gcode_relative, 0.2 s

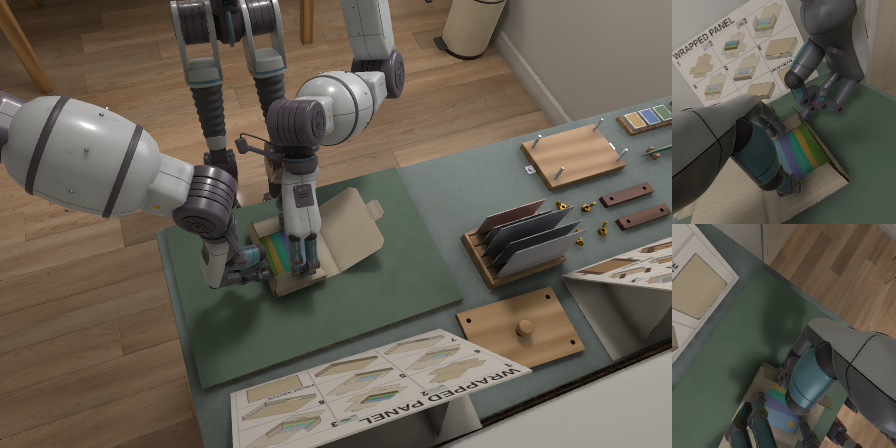R 632 -83 67, -1 68 -73, 7 -73 -68, 0, tips 30 54 100, 26 59 153, 9 55 93. L 586 -11 59, 3 -10 -99, -100 -2 -2, 90, tips 21 -3 153, 30 -113 155, 6 -113 154. Base. Camera 1029 -133 940, -46 22 -86, 30 95 8

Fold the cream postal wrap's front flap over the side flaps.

T1 G91 G1 X1.0 Y5.0 Z9.0 A-1.7 B-0.4 C0.5 S0.0
T1 M100 (index) -0.4 2.0 0.3
T2 G91 G1 X0.0 Y0.0 Z0.0 A0.0 B0.0 C0.0 S90.2
